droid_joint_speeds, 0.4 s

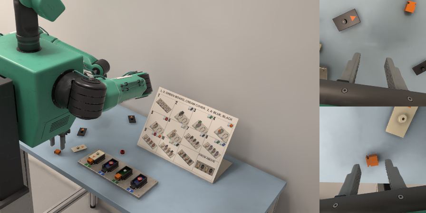R joints 74 -10 -120 109 -115 71 -64, 251 123 46, 0 1 -100, 20 -98 -1, 44. L joints 78 35 -99 107 -105 78 -15, 521 121 133, 0 1 -100, 100 1 0, 44. Torso joints 800. Base. Camera -720 -1057 1126, 72 48 -49, 59 -80 8

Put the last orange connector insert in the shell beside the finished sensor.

[-0.09, -0.03, -0.10, -0.12, -0.08, -0.06, -0.03, 0.96, 0.00, 0.00, 0.00, 0.00, 0.00, 0.00, 0.00, 0.60, 0.000, 0.000, 0.000, 0.000]
